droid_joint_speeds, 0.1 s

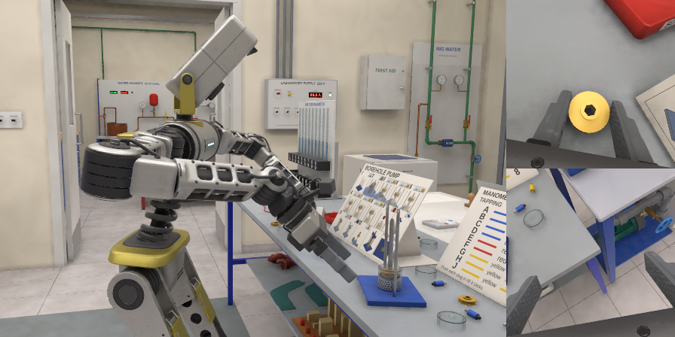R joints 78 90 -89 128 47 -49 -125, 453 -360 186, 72 0 -69, 0 -100 0, 110. L joints 71 69 -109 101 -148 80 129, 401 513 20, 19 70 -69, 97 -26 0, 41. Torso joints 405. Base. Camera 382 -1194 476, -12 98 -13, 99 13 1

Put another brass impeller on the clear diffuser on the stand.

[0.00, -0.01, 0.00, -0.01, 0.00, 0.01, 0.00, 0.00, 0.19, 0.08, 0.14, 0.36, 0.09, 0.34, -0.20, 0.70, 0.000, 0.000, 0.000, 0.00]
